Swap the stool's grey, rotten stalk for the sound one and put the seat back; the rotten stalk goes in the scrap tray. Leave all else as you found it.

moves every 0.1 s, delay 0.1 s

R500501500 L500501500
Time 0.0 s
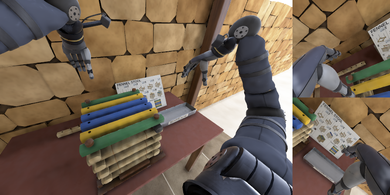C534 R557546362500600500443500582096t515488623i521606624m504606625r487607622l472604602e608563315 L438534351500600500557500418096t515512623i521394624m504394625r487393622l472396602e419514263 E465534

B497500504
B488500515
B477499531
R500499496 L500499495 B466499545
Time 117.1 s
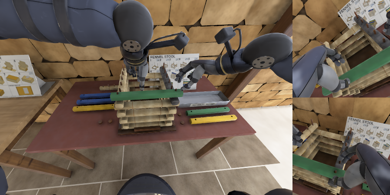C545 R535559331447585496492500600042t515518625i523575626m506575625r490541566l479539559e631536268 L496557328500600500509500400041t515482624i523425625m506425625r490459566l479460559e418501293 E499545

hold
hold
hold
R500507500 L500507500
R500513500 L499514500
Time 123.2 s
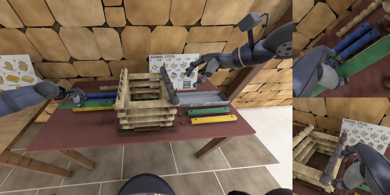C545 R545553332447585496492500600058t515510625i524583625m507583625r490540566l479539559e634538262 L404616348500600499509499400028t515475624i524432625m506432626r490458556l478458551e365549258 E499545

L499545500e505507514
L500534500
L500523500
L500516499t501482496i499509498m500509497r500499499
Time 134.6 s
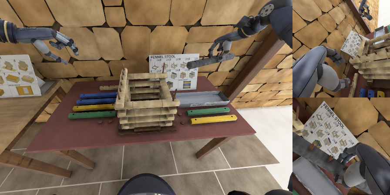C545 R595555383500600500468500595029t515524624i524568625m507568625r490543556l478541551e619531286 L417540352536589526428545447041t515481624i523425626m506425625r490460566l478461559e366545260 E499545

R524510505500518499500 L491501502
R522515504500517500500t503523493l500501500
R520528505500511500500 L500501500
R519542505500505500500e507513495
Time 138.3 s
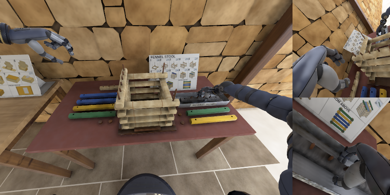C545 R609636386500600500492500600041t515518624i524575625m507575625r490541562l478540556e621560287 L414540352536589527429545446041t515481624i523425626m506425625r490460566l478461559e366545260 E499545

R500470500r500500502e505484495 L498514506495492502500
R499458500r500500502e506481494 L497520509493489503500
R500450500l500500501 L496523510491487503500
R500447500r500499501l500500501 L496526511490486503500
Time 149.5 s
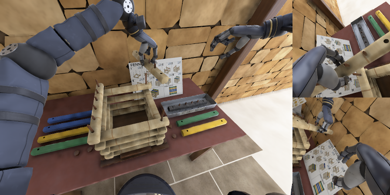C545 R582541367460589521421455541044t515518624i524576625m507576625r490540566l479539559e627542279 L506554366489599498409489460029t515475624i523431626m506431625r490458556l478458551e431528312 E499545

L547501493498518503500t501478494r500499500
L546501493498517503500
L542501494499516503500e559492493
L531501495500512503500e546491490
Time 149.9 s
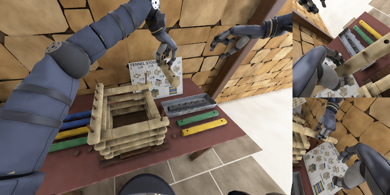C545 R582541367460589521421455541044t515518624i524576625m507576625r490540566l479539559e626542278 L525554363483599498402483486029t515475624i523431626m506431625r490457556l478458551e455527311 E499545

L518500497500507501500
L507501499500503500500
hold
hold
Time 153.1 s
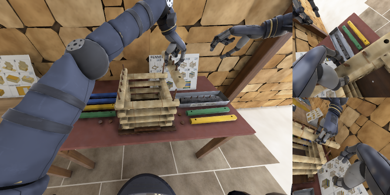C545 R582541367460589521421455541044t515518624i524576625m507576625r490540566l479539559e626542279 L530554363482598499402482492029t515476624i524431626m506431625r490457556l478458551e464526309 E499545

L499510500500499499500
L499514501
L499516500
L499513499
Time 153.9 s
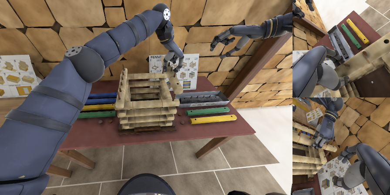C545 R582541367460589521421455541044t515518624i524576625m507576625r490540566l479539559e626542279 L530563363483599499402483492029t515476624i524431626m506431625r490457556l478458551e458531312 E499545

hold
hold
hold
L500505500
L500511500
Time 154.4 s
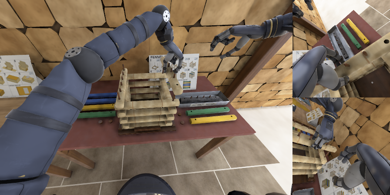C545 R582541367460589521421455541044t515518624i524576625m507576625r490540566l479539559e626542279 L530564363483599499402483492029t515475624i524431626m506431625r490457556l478458551e458531312 E499545

L500519500
L500524500
L499527499
L499526499e491510503
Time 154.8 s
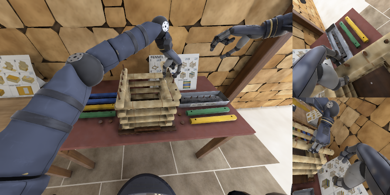C545 R582541367460589521421455541044t515518624i524576625m507576625r490540566l479539559e626542279 L530573363483599499402483492029t515475624i524431626m506431625r490457556l478458551e455536314 E499545

L499520500
L500513500t501483496i499509498m499509497
L500507500t500494499i500503499m500503499
Lt500501500i500499500m500499500
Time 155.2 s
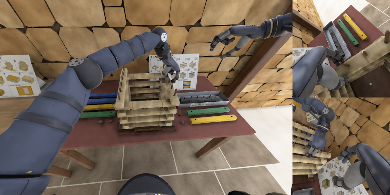C545 R582541367460589521421455541044t515518624i524576625m507576625r490540566l479539559e626542279 L530579363483599499402483492030t515476624i524431626m506431625r490457556l478458551e454539315 E499545

Lt500502500i500498500m500498500
Lt500503500i500497500m500497500
Lt500503500i500496500m500496500
Lt500504500i500495500m500496500r500502503l500502504
Lt500502500i500497500r500503504l500501503
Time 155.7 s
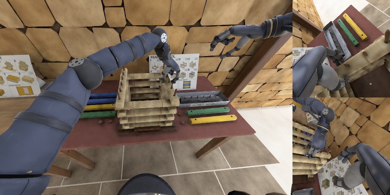C545 R582541367460589521421455541044t515518624i524576625m507576625r490540566l479539559e626542279 L530579363483599499402483492038t515480625i524426626m506426625r490457556l478458551e454539315 E499545

Lr500502507l501502505
hold
Lr500500504l500500502
L500501499i500501500l500500502
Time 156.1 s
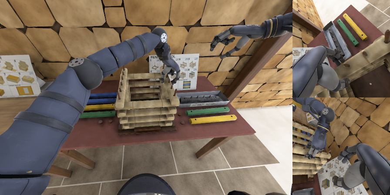C545 R582541367460589521421455541044t515518624i524576625m507576625r490540566l479539559e626542279 L530579363483599499402483492042t515481624i524424626m506425625r490460563l479461556e454539315 E499545

L501501499r500500503l501501502
Lr500500503l501501503
Lr500500503
hold
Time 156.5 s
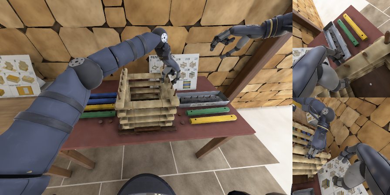C545 R582541367460589521421455541044t515518624i524576625m507576625r490540566l479539559e626542279 L530579363483599499402483492041t515481624i524425626m506425625r490460566l479461559e454539315 E499545

hold
L499494500
L498485500
L496470499
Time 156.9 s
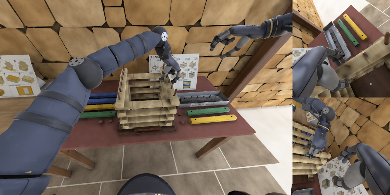C545 R582541367460589521421455541044t515518624i524576625m507576625r490540566l479539559e626542279 L530576363483599499402483492041t515481624i524425626m506425625r490460567l479461560e454537314 E499545

L492459498501499499500r500500499
L483459497501494499500e483476496
L471468496501489499500e466478497
L461480496501485499500
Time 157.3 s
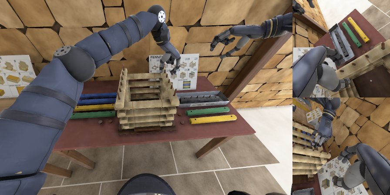C545 R582541367460589521421455541044t515518624i524576625m507576625r490540566l479539559e626542279 L522559362484599499403484483041t515481624i524425626m506425625r490460566l479461560e447528313 E499545

L454491496501482498500
L450498495501481498500
L448500494501481499500e444495487
L448500494501481499500e448494483
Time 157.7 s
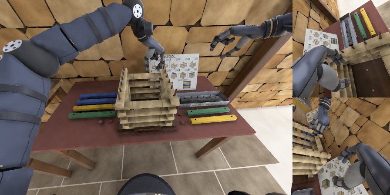C545 R582541367460589521421455541044t515518624i524576625m507576625r490540566l479539559e627542279 L502557359487599498411487457041t515481624i524425626m506425625r490460566l479461560e422526309 E499545

L449501494501481498500e450497480
L448501494502481498500e453499478
L448501494501481499500e456501476
L448501494501481499500e460501474
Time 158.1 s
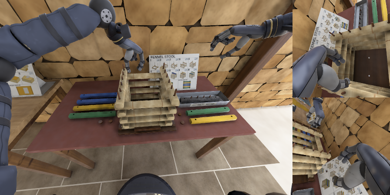C545 R582541367460589521421455541044t515518624i524576625m507576625r490540566l479539559e626542279 L479557357491600497427491432041t515481624i524425626m506425625r490460566l479461560e401525299 E499545

L449501494501481499500e463502473
L448500494501482499500e465504472
L448500494501482499500e468504471
L448501494502481499500e470506470
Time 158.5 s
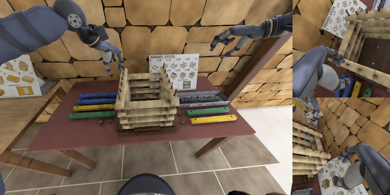C545 R582541367460589521421455541044t515518624i524576625m507576625r490540566l479539559e626542279 L457557354494600497448494415041t515481624i524425626m506425625r490460566l479461560e386527287 E499545

L448501494502481499500e473507470
L450504494501481499500
L452505495501481499500
L456509496501481499500
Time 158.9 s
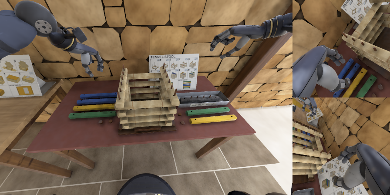C545 R582541367460589521421455541044t515518624i524576625m507576625r490540566l479539559e626542279 L435558351497600498475497403041t515481624i524425626m506425625r490460566l479461560e375531274 E499545

L460513496501481498500
L465518496502481499500
L468522496502482499500
L470531497501488499500
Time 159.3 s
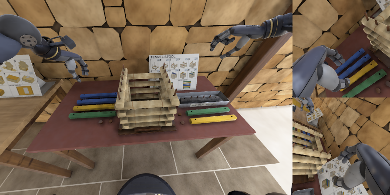C545 R582541367460589521421455541044t515518624i524576625m507576625r490540566l479539559e626542279 L419565350500600500503500400041t515481624i524425626m506425625r490460566l479461560e369537265 E499545

L471541498500494500500e489515479
L476549498
L483553499500499500500
L491556499
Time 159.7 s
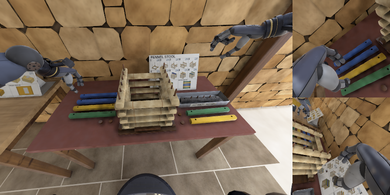C545 R582540367460589521421455541044t515518624i524576625m507576625r490540566l479539559e627542279 L409585349500600500509500400041t515481624i524425626m506425625r490460566l479461560e365544258 E499545

L496557500
L498557500
L500557499e500509502
L500555499e502507507
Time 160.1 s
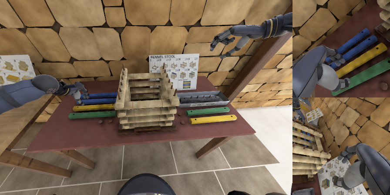C545 R582541367460589521421455541044t515518624i524576625m507576625r490540566l479539559e626542279 L408609349500600500509500400041t515481624i524425626m506425625r490460566l479461560e365549258 E499545

L500549499
L500537500
L501524500
L500512500
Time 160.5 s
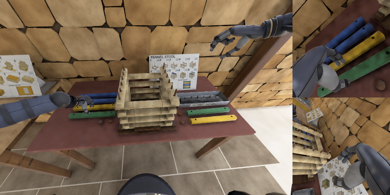C545 R582541367460589521421455541044t515518624i524576625m507576625r490540566l479539559e627542279 L408626349500600500509500400041t515481624i524425626m506425625r490460566l479461560e366553261 E499545

hold
hold
hold
L500506499500501500500
L500512499
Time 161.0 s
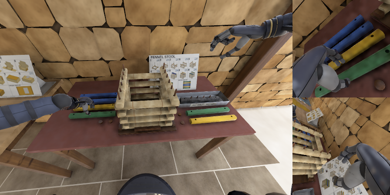C545 R582541367460589521421455541044t515518624i524576625m507576625r490540566l479539559e626542279 L408626349500600500509500400041t515481624i524425626m506425625r490460566l479461560e366553261 E499545

L499520499500501500500
L499523499
L500520499
L500513500t500496500i500506500m500505500
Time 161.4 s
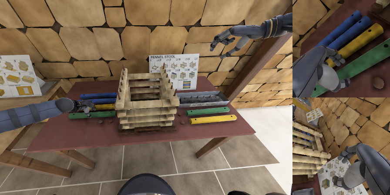C545 R582541367460589521421455541044t515518624i524576625m507576625r490540566l479539559e627542279 L408635348500600500508500400041t515481624i524425626m506425625r490460566l479461560e367556263 E499545

L500507500t500488500i500513500m500512500
L500504500t500488500i500514500m500512500
Lt500495500i500501499m500510500
Lt501491498i499505498m500503498r500500499l500499499
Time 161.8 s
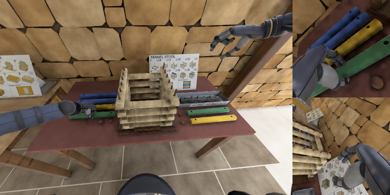C545 R582541367460589521421455541044t515518624i524576625m507576625r490540566l479539559e626542279 L408637348500600501507501400030t515478626i525433627m507433627r490460566l479461560e367556263 E499545

Lt502481494i498509496m499506496r500500497l500500498
Lt502474492i498513497m499509495l501500497
Lr500500497l501499497
Li498514497m500511496r500500497l501499497
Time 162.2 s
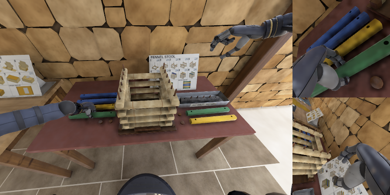C545 R582541367460589521421455541044t515518624i524576625m507576625r490540566l479539559e626542279 L408637348500600500507500400028t515476624i524433626m506432625r490460564l479461557e367556263 E499545

L499497500i498514496r500500497
L499492500r500500497l500500498
L500484501
L501479501t503475493r500499497l500500498
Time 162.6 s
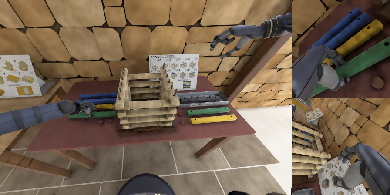C545 R582541367460589521421455541044t515518624i524576625m507576625r490540566l479539559e627542279 L408635348500600500508500400028t514476625i524433626m507432625r490460560l479460554e366555262 E499545

L501481500
L501488500
L500495500r500499498l500499499
hold
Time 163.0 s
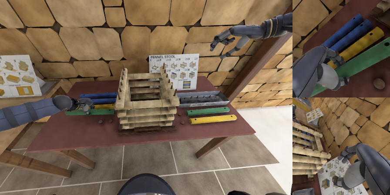C545 R582541367460589521421455541044t515518624i524576625m507576625r490540566l479539559e626542279 L408628348500600500508500400028t514476625i524433626m507432625r490459558l479460552e366554261 E499545

L500500500
Lr500499499l500499499
L500499500
L500494500
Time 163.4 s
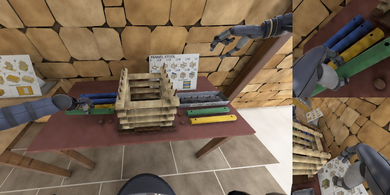C545 R582541367460589521421455541044t515518624i524576625m507576625r490540566l479539559e626542279 L408627348500600500508500400028t514476625i524433626m507432625r490458556l478459551e366554261 E499545

L500485500
Re500499500 L500471500e498490495
L500458500
L500450499
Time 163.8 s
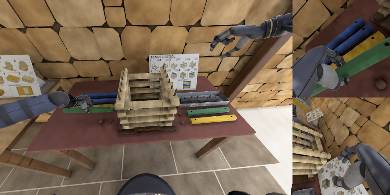C545 R582541367460589521421455541044t515518624i524576625m507576625r490540566l479539559e627542278 L408618349500600501508500400028t514476625i524433626m507432625r490458556l478458551e365550258 E499545

L500447499
L500445500
L500445500
L500445500e502485502
